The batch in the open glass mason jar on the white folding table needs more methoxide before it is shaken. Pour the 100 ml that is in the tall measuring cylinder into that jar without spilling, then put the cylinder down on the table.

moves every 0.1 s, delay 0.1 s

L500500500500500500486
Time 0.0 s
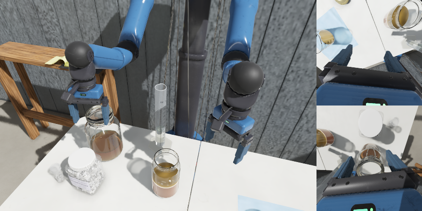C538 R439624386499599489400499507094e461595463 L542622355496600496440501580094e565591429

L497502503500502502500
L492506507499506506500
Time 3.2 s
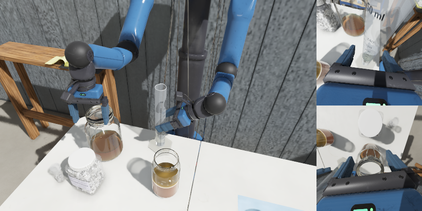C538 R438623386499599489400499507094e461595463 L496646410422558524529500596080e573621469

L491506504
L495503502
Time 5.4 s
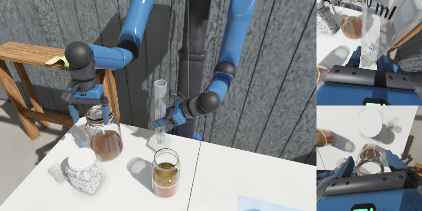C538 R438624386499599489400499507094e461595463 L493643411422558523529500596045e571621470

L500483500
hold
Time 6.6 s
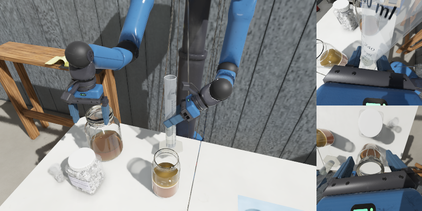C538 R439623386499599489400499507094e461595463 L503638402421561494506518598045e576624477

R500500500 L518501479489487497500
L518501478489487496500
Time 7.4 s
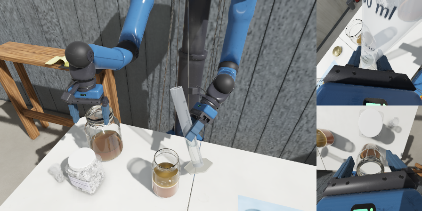C538 R439624386499599489400499507094e461595463 L520639382443561445475551582045e580626486

L517500475491487492500
L516500475491487492500
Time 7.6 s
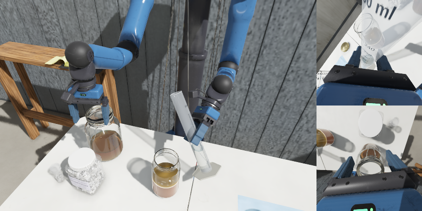C538 R439624386499599489400499507094e461595463 L524639376453560435470559575045e580626486

L516500475491487491500
L517500474491487490500
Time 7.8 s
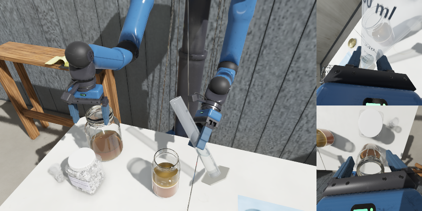C538 R439624386499599489400499507094e461595463 L528639371463558427467565568045e579626485

L517500474492488490500
L516500473492488490500
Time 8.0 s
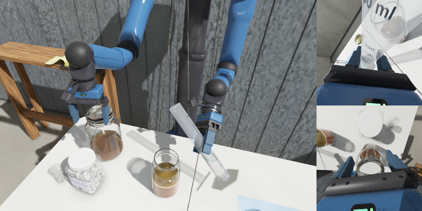C538 R439624386498599489400499507094e461595463 L532640365475555420467572561045e578625483

L517501473493487490500
L516500474494487490500
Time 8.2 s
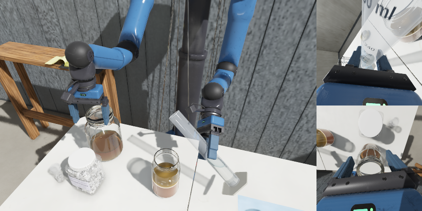C538 R439624386498599489400499507094e461595463 L535640359487552416467578553045e576625480

L515500476495489490500
L513500478495490491500
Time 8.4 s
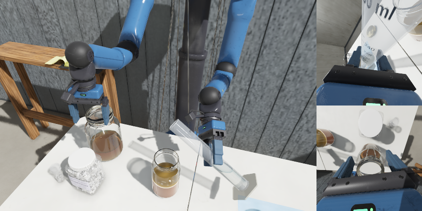C538 R439624386498599489400499507094e461595463 L539640353499549413469583547045e574623477

L512500481496491491500
L511500484497492492500
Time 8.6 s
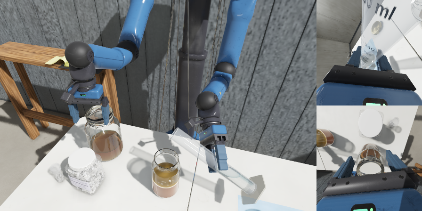C538 R438624386498599489400499507094e461595463 L542640348508546411471586542045e572622473

L509499486498493494500
L507499489498495495500
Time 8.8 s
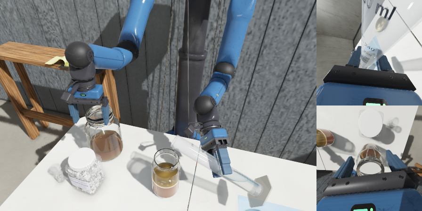C538 R438624386499599489400499507094e461595463 L544641345516543411474588539045e570621469

L506499492498496496500
L504499496
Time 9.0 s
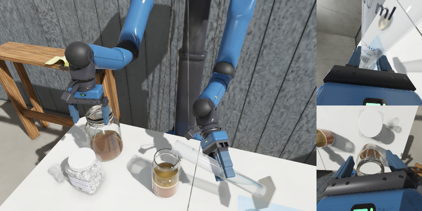C538 R438624386499599489400499507094e461595463 L546640342521542411476590537045e569619467

hold
hold
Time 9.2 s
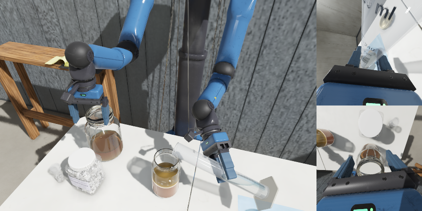C538 R438624386499599489400499507094e461595463 L546640341522541411476590536045e568619465

L500499501500500499500
hold
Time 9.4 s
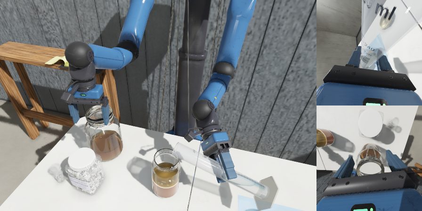C538 R439624386499599489400499507094e461595463 L546640342522541411476590536045e568619465

L500499500500500499500
L500496500499500496500
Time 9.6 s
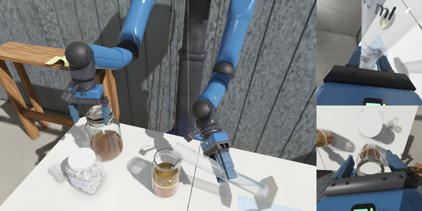C538 R439624386499599489400499507094e461595463 L546640342522541412476590536045e568619465

L501492499497500492500
L501489500497500490500
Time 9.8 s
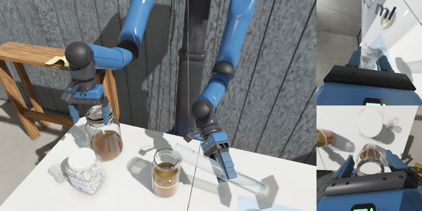C538 R439624386499599489400499507094e461595463 L546639341524539411480592535045e568619465

L501488500497500490500
L500489500497500491500
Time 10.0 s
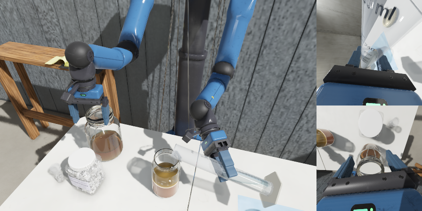C538 R439624386499599489400499507094e461595463 L547637341527535410487594533045e568619465

L500491500497500492500
L500493501498500494500
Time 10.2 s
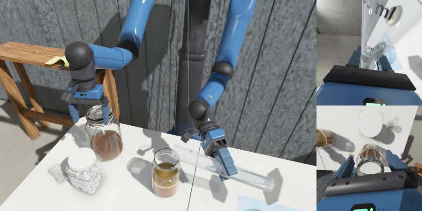C538 R439624386499599489400499507094e461595463 L547635341529531410494595531045e567618465

L500494501499500495500
L501495500499500496500
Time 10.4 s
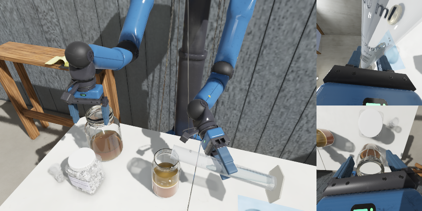C538 R438624386499599489400499507094e461595463 L547634341530529409498595530045e567618465

L501496500
L500497501499500498500
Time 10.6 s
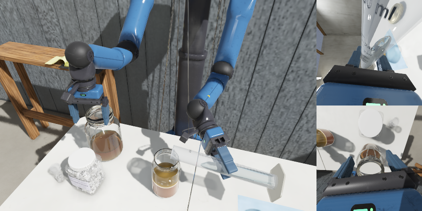C538 R439624386499599489400499507094e461595463 L547633341531528409500596529045e567618465

L500497501499500498500
L500498501499500498500
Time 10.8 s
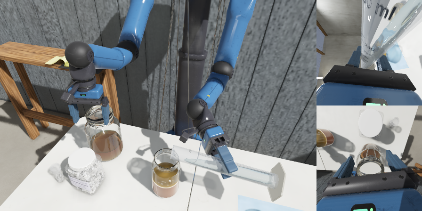C538 R439624386499599489400499507094e461595463 L547632341531527409501596529045e566618465

L500497500499500498500
L499497500
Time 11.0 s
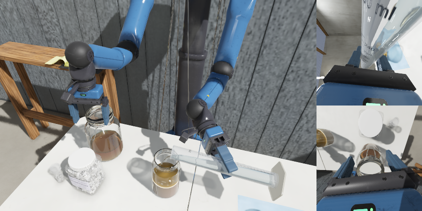C538 R438624386499599489400499507094e461595463 L547632341532526409503596528045e566618465

L499496501500500498500
L500496501499500498500
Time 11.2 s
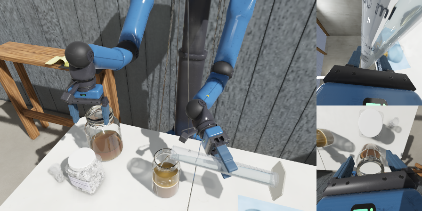C538 R439624386499599489400499507094e461595463 L547631341532525409504596528045e566618465

L500497501499500498500
L500497501
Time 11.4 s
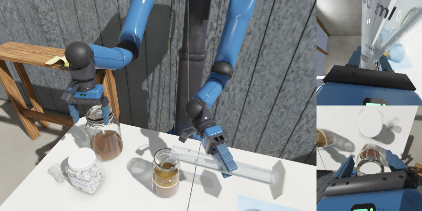C538 R438624386499599489400499507094e461595463 L547631341532524409505596527045e566618465

L500497500499500498500
L500497500499500498500
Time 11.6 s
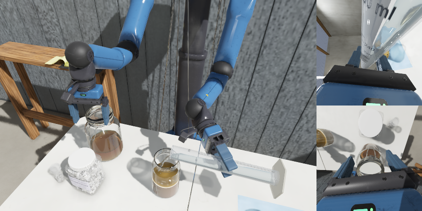C538 R439624386499599489400499507094e461595463 L547630341533524409506596527045e566618465

L500497501
L500496501500500498500
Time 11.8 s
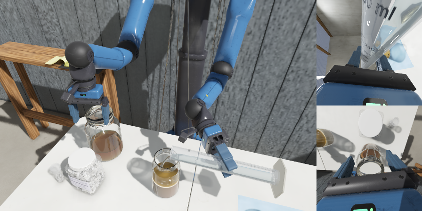C538 R439624386499599489400499507094e461595463 L547630341533523408508596527045e566618465

L500497501
L499496501499500498500
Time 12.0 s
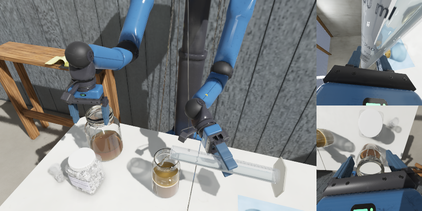C538 R439624386499599489400499507094e461595463 L547629341533522408509596527045e566618465

hold
L500497500499500498500
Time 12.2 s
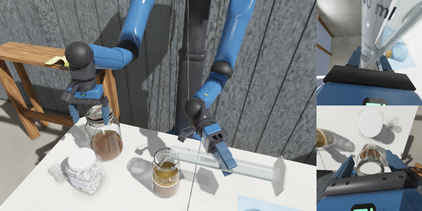C538 R439624386499599489400499507094e461595463 L546628341534521408510596526045e566618465

L500497500
L500497501499500498500
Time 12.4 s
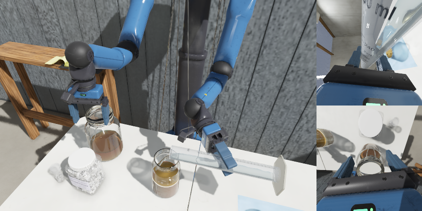C538 R438624386499599489400499507094e461595463 L546628341534520408512596526045e566618465

L500496501
L500496501500500498500
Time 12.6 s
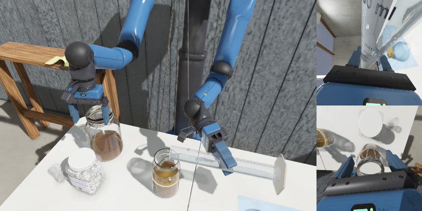C538 R439624386499599489400499507094e461595463 L546628341534519408513596525045e566618465

L500496500499500498500
L499496500499500497500
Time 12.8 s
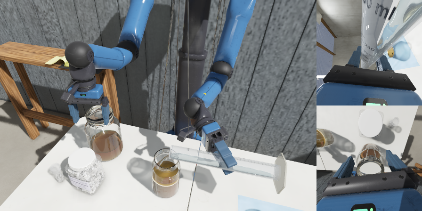C538 R439624386499599489400499507094e461595463 L546627341534519408514596525045e566618465

L499495501499500497500
L499493501499500496500
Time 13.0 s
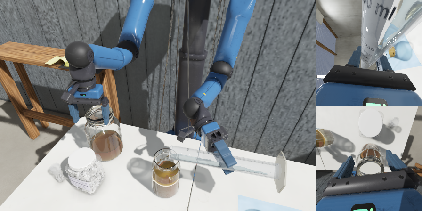C538 R439624386499599489400499507094e461595463 L546626341535517408517596524045e565618465

L498493501499500495500
L497491501498500495500
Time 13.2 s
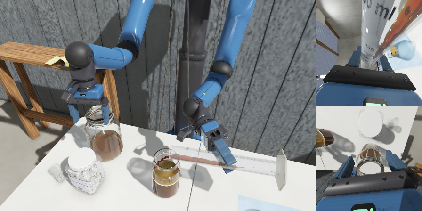C538 R438624386499599489400499507094e461595463 L546624341535515408520595523045e565618465

L496490502498500494500
L495488502497500492500
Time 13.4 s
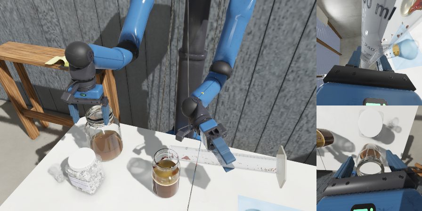C538 R439624386499599489400499507094e461595463 L545623342536513408524595522045e565618465

L494485502497500491500
L494484502497500490500
